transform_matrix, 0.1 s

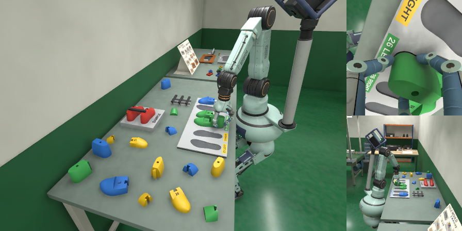R 263 109 35, 1 1 -100, 83 -56 1, 45, tips 0 -27 146, 27 16 146, -28 16 146. Base. Camera 755 798 598, -26 -80 -54, -95 31 -1
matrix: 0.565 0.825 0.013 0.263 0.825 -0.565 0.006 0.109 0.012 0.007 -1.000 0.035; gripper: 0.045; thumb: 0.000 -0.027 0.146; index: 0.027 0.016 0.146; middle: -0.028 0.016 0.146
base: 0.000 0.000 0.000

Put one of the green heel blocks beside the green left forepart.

matrix: 0.565 0.825 0.013 0.263 0.825 -0.565 0.005 0.109 0.012 0.008 -1.000 0.031; gripper: 0.031; thumb: 0.000 -0.019 0.143; index: 0.006 0.009 0.138; middle: -0.008 0.009 0.139
